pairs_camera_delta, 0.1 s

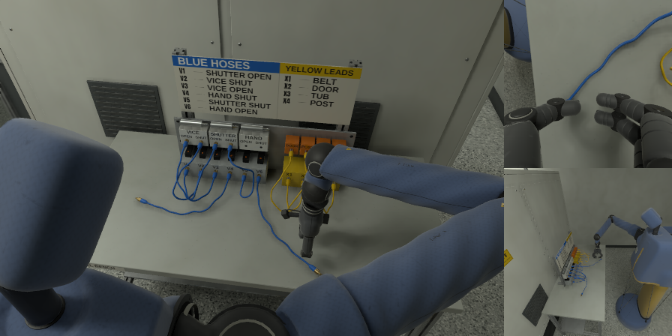R 169 234 1194, 0 69 73, 16 -72 68, 21, tips 0 -22 159, 15 22 160, -15 21 160. Base. Camera 1073, 0 -71 -71

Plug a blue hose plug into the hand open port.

position x=+22 y=+16 z=-11 rotation rx=+0.0 ry=+9.1 rz=+9.2 thumb thumb_x=+0 thumb_y=-1 thumb_z=+0 index index_x=+0 index_y=+0 index_z=+0 middle middle_x=+0 middle_y=+0 middle_z=+0 | base forward=+0 left=+0 turn_left=+0.0
